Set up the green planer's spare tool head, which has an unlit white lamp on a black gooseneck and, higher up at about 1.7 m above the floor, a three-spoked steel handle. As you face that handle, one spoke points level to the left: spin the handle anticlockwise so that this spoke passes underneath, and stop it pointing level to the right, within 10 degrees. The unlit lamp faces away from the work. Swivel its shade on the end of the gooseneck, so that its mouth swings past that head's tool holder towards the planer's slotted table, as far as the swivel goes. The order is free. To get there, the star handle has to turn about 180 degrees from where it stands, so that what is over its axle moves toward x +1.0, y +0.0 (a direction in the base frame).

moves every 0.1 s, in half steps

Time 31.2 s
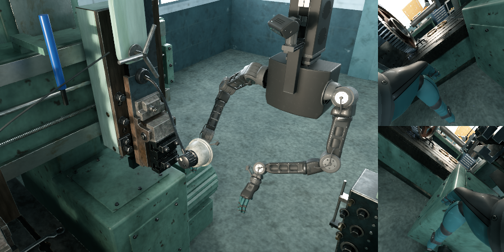C531 R511831663500600500434500425096t515488623i521606624m504606625r487607622e563722738 L574832578500600500566500575096t515512623i521394624m504394625r487393622e674754570

hold
hold
L493500498501502501500
L483498494501504504500
L472496488503508509500
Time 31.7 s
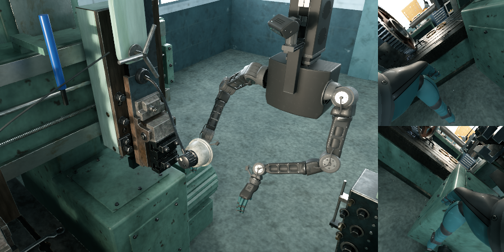C531 R511831663500600500434500425096t515488623i521606624m504606625r487607622e563722738 L572831577498600501568501573096t515512623i521394624m504394625r487393622e673754570

L465494484503510511500e494498497
L458492479502512514500e494498500
L448486478504516518500e492498497
L440482472504518521500e487496493
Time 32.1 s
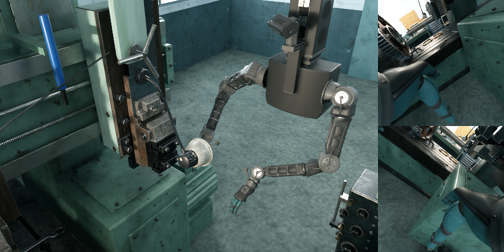C531 R511831663500600500433500425096t515488623i521606624m504606625r487607622e563722738 L562829573487599504575507566096t515512623i521394624m504394625r487393622e672753569

L436476467502520526500e486494491
L433470467502522528500e483492491
L430462464501524533500e483492491
L432454463499524534500e483494491
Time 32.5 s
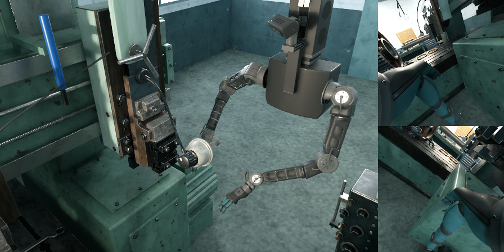C531 R511831663500600500434500425096t515488623i521606624m504606625r487607622e563722738 L546822566467594509582524553096t515512623i521394624m504394625r487393622e668752567

L436446459498524535500e483492491
L440440458496524540500e480492491
L446434458495524541500e480490491
L453430459493522542500
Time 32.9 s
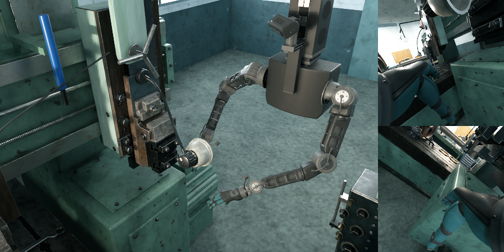C531 R511831663500600500434500425096t515488623i521606624m504606625r487607622e563722738 L534810558447584513581545539096t515512623i521394624m504394625r487393622e664750565

L461424459492520544500
L471422461489520544500
L478422463489518544500
L487424466489516544500
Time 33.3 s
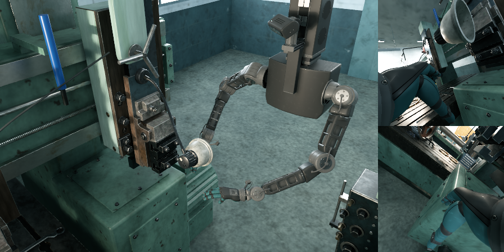C531 R511831663500600500434500425096t515488623i521606624m504606625r487607622e563722738 L526791549423562517564573522096t515512623i521394624m504394625r487393622e660748563

L494426467489514541500
L501430469489510538500
L505436473489508538500
L510444479489508535500
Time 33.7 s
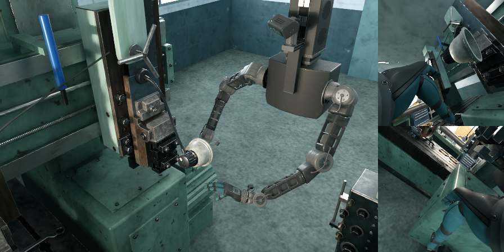C531 R511831663500600500433500425096t515488623i521606624m504606625r487607622e563722738 L526776543410539519542590511096t515512623i521394624m504394625r487393622e656746561

L512450480491506528500
L512458483492504524500
L512466486494504522500
L509474492497502517500
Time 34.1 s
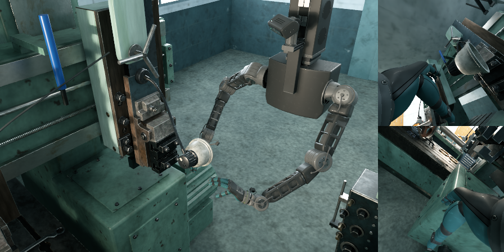C531 R511831663500600500433500425096t515488623i521606624m504606625r487607622e563722738 L529767539405524521526596505096t515512623i521394624m504394625r487393622e654744560

L507484493497502511500
L504492499
hold
hold
hold
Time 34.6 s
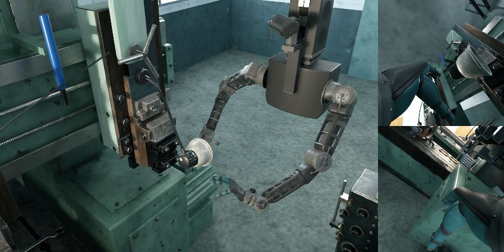C531 R511831663500600500433500425096t515488623i521606624m504606625r487607622e563722738 L529765539405521521523597504096t515512623i521394624m504394625r487393622e654743560

hold
L501500499
L503500497 B500500499
L504500496500498500500 B500500498
L506500494 B500499497
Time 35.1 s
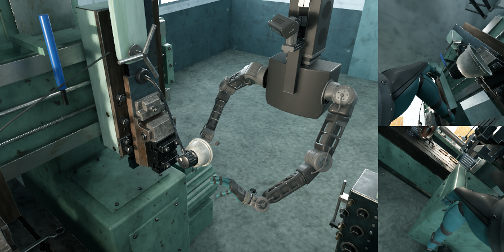C531 R511831663500600500433500426096t515488623i521606624m504606625r487607622e563722738 L529765539405521521523597504096t515512623i521394624m504394625r487393622e654744560

L507500493500498500500 B500499496
L509500492500498500500 B500499495
L512500489500498500500 B500499494
L513500485500498500500 B500498493
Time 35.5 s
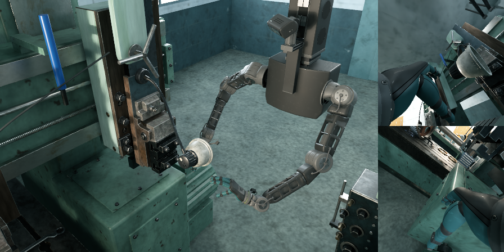C531 R511831666500600500432500427096t515488623i521606624m504606625r487607622e564722740 L530765539405522521523597504096t515512623i521394624m504394625r487393622e655744559

L515500483500496500500 B500498492
L517500483500496500500 B500498491
L519500482500496500500 B500498490
L522500479500496500500 B500497489
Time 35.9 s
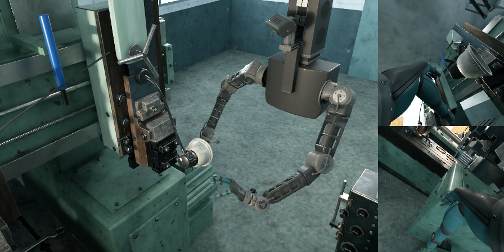C531 R511831670500600500430500429096t515488623i521606624m504606625r487607622e566722742 L530765539405522521523597504096t515512623i521394624m504394625r487393622e656745559

L523500478500494500500 B500497488
L525500477500494500500 B500497487
L526500472500494500500 B500497485
L528500471500494500500 B501496485
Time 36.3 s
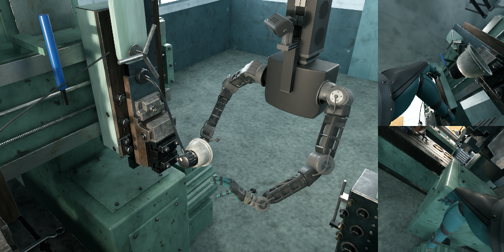C531 R512831677500600500427500431096t515488623i521606624m504606625r487607622e569722746 L530765539405522520523597504096t515512623i521394624m504394625r487393622e657747558

L529500472500494500500 B501496484
L530500471500494500500 B500496483
L535500470500494500500 B500496482
L535500467500492500500 B501496482
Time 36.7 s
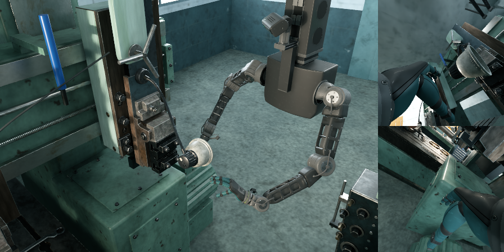C531 R512831685500600500424500435096t515488623i521606624m504606625r487607622e572722751 L529765539405522521523597503096t515512623i521394624m504394625r487393622e657748557

L535500464501492501500 B501496481
L538500464501492501500 B500496480
L540502464500492500500 B500495480
L540500464500492500500 B501495479
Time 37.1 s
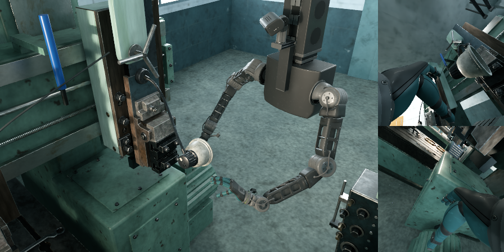C531 R513831694500600500420500440096t515488623i521606624m504606625r487607622e577722756 L530765539405522521523597504096t515512623i521394624m504394625r487393622e658749556

L541500461500492500500 B501495479
L542500460500490500500 B501495478
L545500460500490500500 B501495477
L543500461499490501500 B501495476
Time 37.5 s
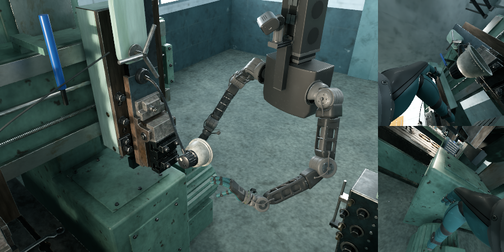C531 R515831703500600500416500445096t515488623i521606624m504606625r487607622e583722762 L530765539405522521523597504096t515512623i521394624m504394625r487393622e659750555

L545500460500490500500 B502495476
L546500459500490500500 B502495476
L548500457500490500500 B501495476
L549502459500490500500 B501495475
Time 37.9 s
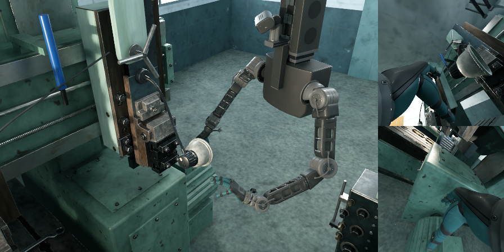C531 R517831714500600500413500451096t515488623i521606624m504606625r487607622e589722767 L530765539405522520523597504096t515512623i521394624m504394625r487393622e659750554

L548500457500490500500 B502495475
L548498457500490500500 B502495475
L551500457500490500500 B502495475
L551502457501490501500 B502495474
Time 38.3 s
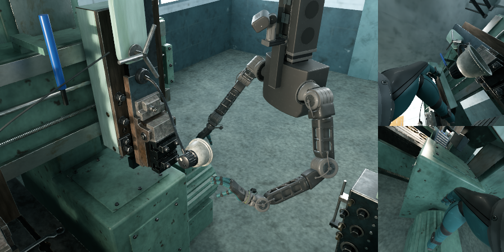C531 R521831724500600500409500458096t515488623i521606624m504606625r487607622e596722772 L530765539405522520523597504096t515512623i521394624m504394625r487393622e660749553

L548500457501490501500 B502495474
L549500459500490500500 B502495474
L551500457499490501500 B502495475
L551500457499490501500 B503496475
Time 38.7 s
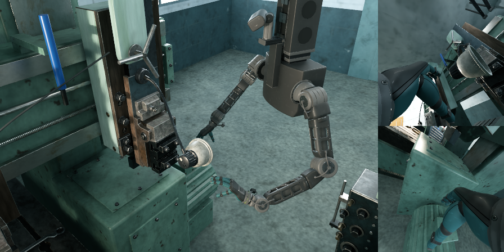C531 R525831734500600500406500465096t515488623i521606624m504606625r487607622e604722776 L530765539404521521522597504096t515512623i521394624m504394625r487393622e659748553

L549500459500490500500 B503496474
L548498457500490500500 B502495474
L550502463500490500500 B502495475
L549502462500490500500 B503496475
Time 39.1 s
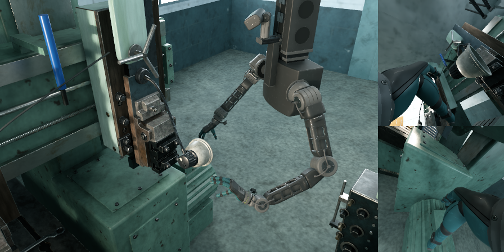C531 R529831744500600500404500472096t515488623i521606624m504606625r487607622e612722779 L530765539405522521523597504096t515512623i521394624m504394625r487393622e658746552

L549498459500490500500 B503496475
L548500460500490500500 B502496475
L548502463500490500500 B502496476
L545500463500490500500 B503497477
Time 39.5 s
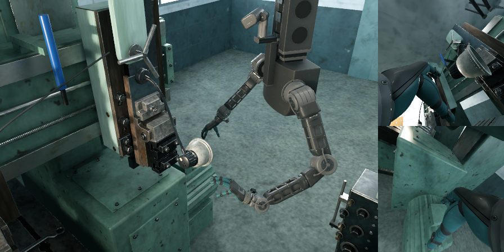C531 R535831752500600500402500480096t515488623i521606624m504606625r487607622e619722782 L530765539405522521523597504096t515512623i521394624m504394625r487393622e657743552

L545498463500490500500 B503497477
L543500464500490500500 B502497477
L545502469501492501500 B502497478
L543500467501492501500 B502497478
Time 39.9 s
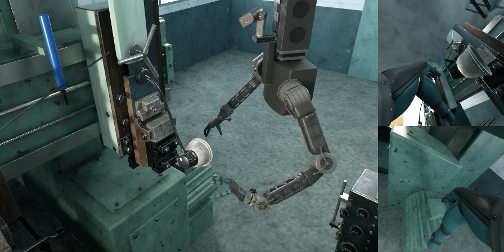C531 R540831760500600500401500486096t515488623i521606624m504606625r487607622e627722783 L530765539405521521523597504096t515512623i521394624m504394625r487393622e656741552

L540498467500492500500 B502497479
L540502470500492500500 B503497480
L538500470500492500500 B503497481
L536500471500492500500 B502497481
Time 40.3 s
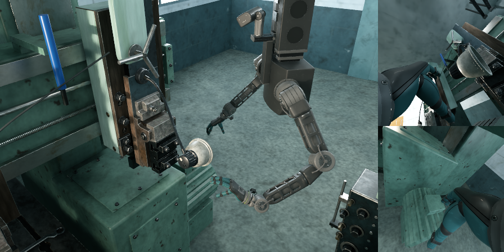C531 R545831766500600500400500492096t515488623i521606624m504606625r487607622e633722785 L529765539405522521523597504096t515512623i521394624m504394625r487393622e655739552

L536500474500492500500 B502498481
L533500474500492500500 B502499482
L530498474500494500500 B502498483
L530502477500494500500 B501498484
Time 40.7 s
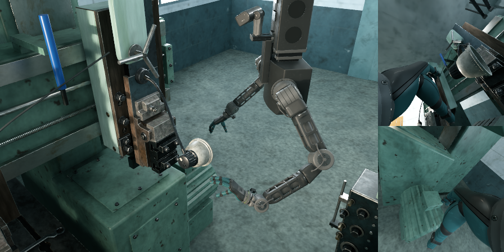C531 R550831771500600500400500497096t515488623i521606624m504606625r487607622e639722785 L529765539405522521523597504096t515512623i521394624m504394625r487393622e653737553

L529500478500494500500 B502498485
L527500479500494500500 B502499486
L525500479500494500500 B502499487
L524500482 B501499488
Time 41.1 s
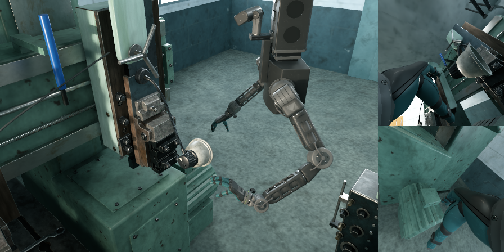C531 R554831775500600500400500501096t515488623i521606624m504606625r487607622e643722785 L529765539405522521523597504096t515512623i521394624m504394625r487393622e652735553

L523500484500496500500 B501499489
L519500485500496500500 B501499490
L516500488500496500500 B501499491
L514500489500496500500 B501499492
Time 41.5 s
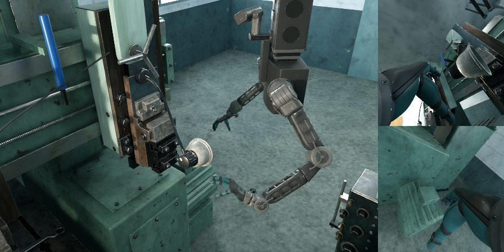C531 R557831777500600500400500504096t515488623i521606624m504606625r487607622e647722785 L529765539405522521523597504096t515512623i521394624m504394625r487393622e651734554

L514500489 B501499493
L512500492500498500500 B501499494
L509500492500498500500 B500500495
L507500493 B500500496
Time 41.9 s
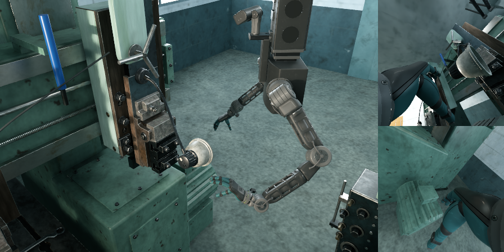C531 R559831779500600500400500506096t515488623i521606624m504606625r487607622e649722785 L529765539405522521523597504096t515512623i521394624m504394625r487393622e651733554

B500500497
L503500497500498500500
hold
hold
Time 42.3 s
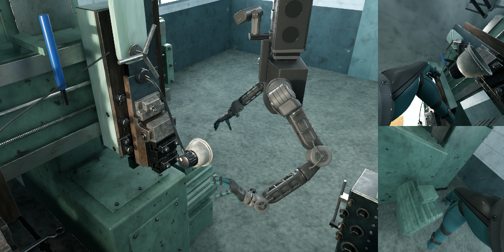C531 R559831779500600500400500506096t515488623i521606624m504606625r487607622e650722785 L529765539405522520523597504096t515512623i521394624m504394625r487393622e651733554

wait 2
R500502500
R500506500
R500510500e500510500 Le506506497
R500514500e501516501 L500498500e509510497
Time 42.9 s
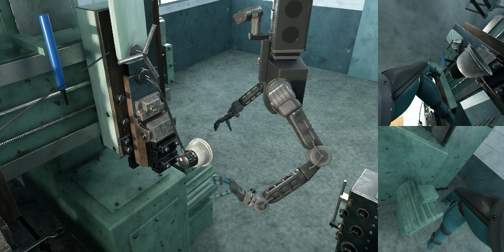C531 R559832779500600500400500506096t515488623i521606624m504606625r487607622e649723784 L529765539405522520523597504096t515512623i521394624m504394625r487393622e651734554

R500518500e501518501 Le511512497
R500520500e500520500 Le510512499
R500524500e500526500 Le511516497
R500528500e500530500 Le511518497
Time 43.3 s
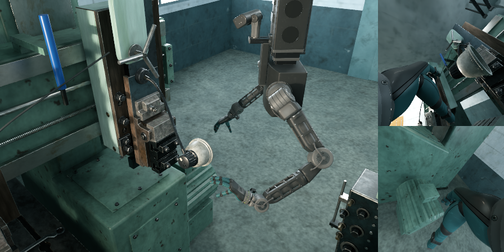C531 R559837779500600500400500506096t515488623i521606624m504606625r487607622e649728785 L529765539405522520523597504096t515512623i521394624m504394625r487393622e653737553

R500532500e500532500 Le513520496
R500534500e500534500 Le514522498
R500538500e500538500 Le514524498
R500540500e500540500 Le516524496
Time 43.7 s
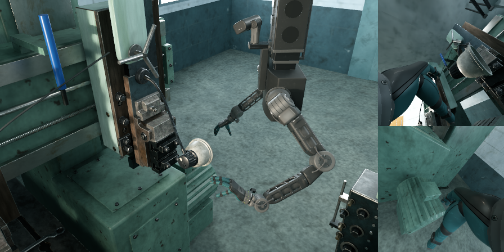C531 R559845779500600500400500506096t515488623i521606624m504606625r487607622e649736785 L529765539405522520523597504096t515512623i521394624m504394625r487393622e656741553

R500542500e500542500 Le514526495
R500542500e500544500 Le514528498
R500544500e500544500 Le514528498
R500546500e499544499 Le514528498
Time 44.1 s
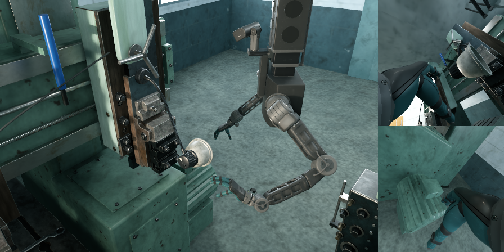C531 R559854779500600500400500506096t515488623i521606624m504606625r487607622e649745785 L529765539405522520523597504096t515512623i521394624m504394625r487393622e659747552

R500546500e499546499 Le511528497
R500546500e499546499 Le511528497
R500546500e499546499 Le511528497
R500546500e499544499 Le511528497
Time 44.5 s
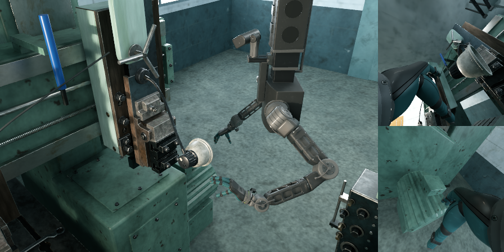C531 R559864779500600500400500506096t515488623i521606624m504606625r487607622e649754784 L529765539405522520523597504096t515512623i521394624m504394625r487393622e661753551

R500544500e499544499 Le509528497
R500542500e499542499 Le509528497
R500542500e500542500 Le509528497
R500540500e501542501 Le509530497
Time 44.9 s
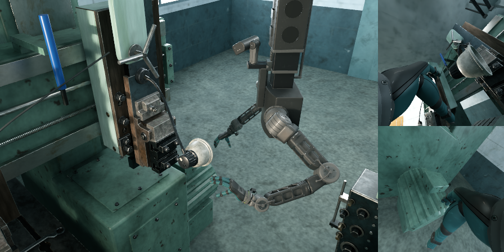C531 R559873779500600500400500506096t515488623i521606624m504606625r487607622e649764784 L529765539405522520523597504096t515512623i521394624m504394625r487393622e663759551

R500536500e503540503 Le509530497
R500534500e503536503 Le507530499
R499532501e503534503 L500500500e506528497
R499528501e501530501 Le506524497
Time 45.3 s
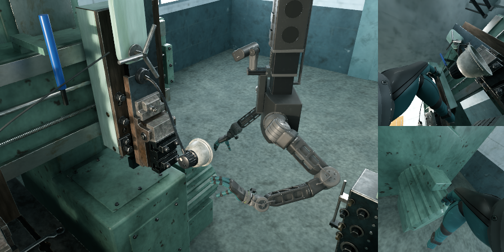C531 R559881779500600500400500506096t515488623i521606624m504606625r487607622e649772785 L529765539405522520523597504096t515512623i521394624m504394625r487393622e665765550

R500524500e501524501 Le504520499
R501520499e500520500 Le503516500
R501518499e500516500 L500502500
R500514500e500514500
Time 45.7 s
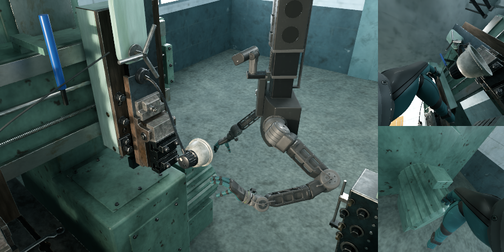C531 R559885779500600500400500506096t515488623i521606624m504606625r487607622e650776785 L529765539405522521523597504096t515512623i521394624m504394625r487393622e665768550

R500510500
hold
hold
R500502500
hold
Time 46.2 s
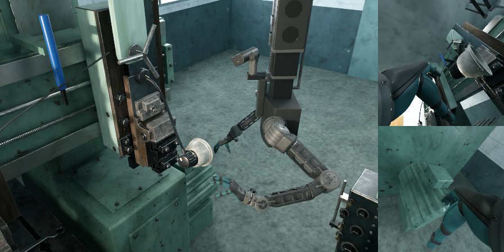C531 R559886779500600500400500506096t515488623i521606624m504606625r487607622e650777785 L529765539405522521523597504096t515512623i521394624m504394625r487393622e666769549

hold
hold
L496500501501502504500
L491496503501504510500e484524501
L486494505500508514500e474538502
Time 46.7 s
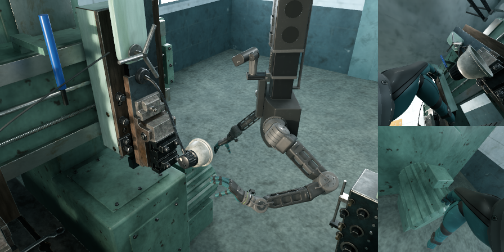C531 R559886779500600500400500506096t515488623i521606624m504606625r487607622e650777785 L528764539404517523518598504096t515512623i521394624m504394625r487393622e664771549

L483492508501510518500
L477490508502512526500
L473488509502514528500
L469486511502516531500
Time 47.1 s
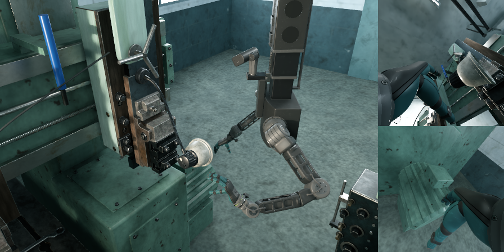C531 R559886779500600500400500506096t515488623i521606624m504606625r487607622e650777785 L523761541405499532500600504096t515512623i521394624m504394625r487393622e655780548

L470486512502516531500
L470488512502516531500
L471488511504516530500
L469488511504516530500
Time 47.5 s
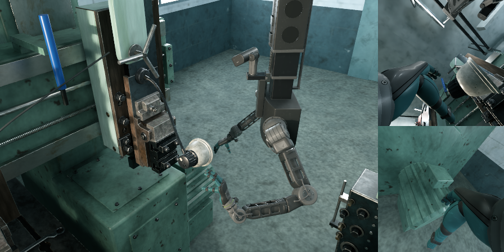C531 R559886779500600500400500506096t515488623i521606624m504606625r487607622e650777785 L517757544412477542478597508096t515512623i521394624m504394625r487393622e640787545

L469488511501516530500
L469488511501514530500
L467486512502514531500
L467486512504516530500
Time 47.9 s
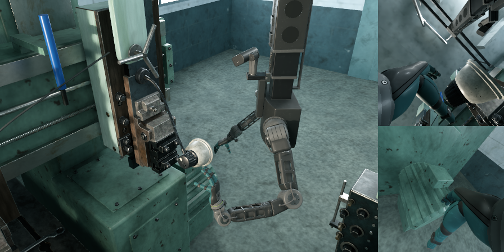C531 R559886779500600500400500506096t515488623i521606624m504606625r487607622e650778785 L511754547425457551457590512096t515512623i521394624m504394625r487393622e622792544

L469486511502516528500
L473488509502514526500
L476490509502512523500
L481492507501508516500
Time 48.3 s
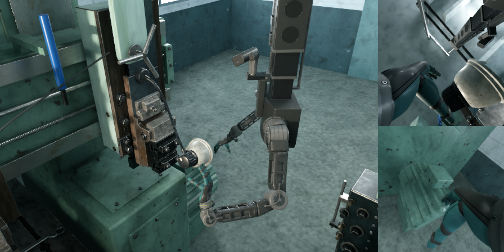C531 R559886779500600500400500506096t515488623i521606624m504606625r487607622e650778785 L506751549440444557443580519096t515512623i521394624m504394625r487393622e605793546

L487494504500504511500
L494498503500502506500
hold
hold
hold
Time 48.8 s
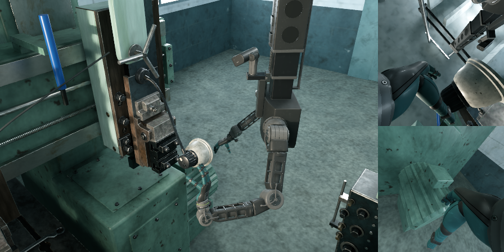C531 R559886779500600500400500506096t515488623i521606624m504606625r487607622e650777785 L505750550443442558441578520096t515512623i521394624m504394625r487393622e600793547

L497496506t500499500r500502500
L494492511500500497500t500495502i500503501m500502500
L490488518499500496500t500499500i500501500m500501500
L488484522499500496500i500501500m500502500
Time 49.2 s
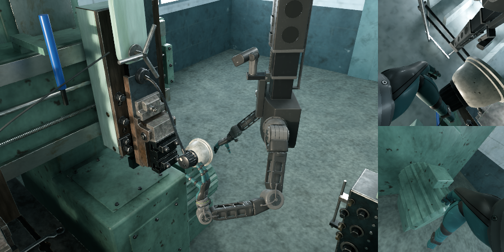C531 R559886779500600500400500506096t515488623i521606624m504606625r487607622e650777785 L504749552442443558442579519096t515509624i521396625m504395625r488395622e600793547

L487480527499498496500t500501500
L487482527499498496500
L485484525500500494500
L482482522500500494500
